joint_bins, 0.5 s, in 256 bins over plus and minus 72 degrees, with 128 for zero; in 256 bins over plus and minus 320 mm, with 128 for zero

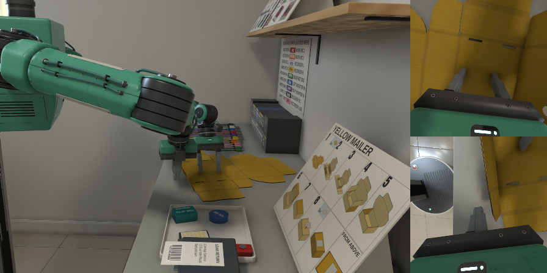R joints 79 41 -101 115 77 -67 -14, 482 -118 50, -1 18 -98, 100 0 -1, 0. L joints 61 21 -76 80 75 -71 -36, 631 6 17, 1 -35 -94, -100 -1 0, 58. Torso joints 652. Base. Camera 278 -1143 457, 27 93 -25, 96 -27 3

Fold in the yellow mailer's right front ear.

128 123 132 108 137 127 111 0 128 128 128 128 128 128 128 139 128 128 128 128
